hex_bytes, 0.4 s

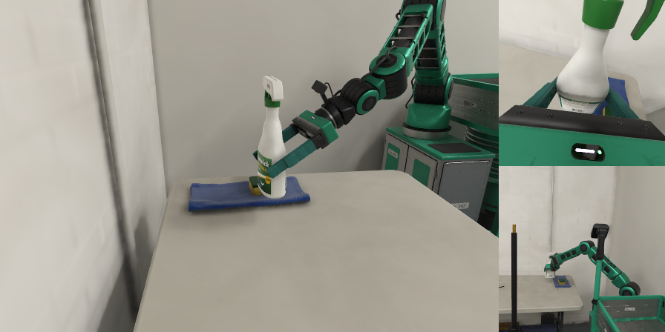R 38 286 767, -82 53 -22, -26 0 97, 103. Camera 1169, 0 36 93, 100 0 0

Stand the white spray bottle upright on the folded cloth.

938B8D9E476B80A85146E
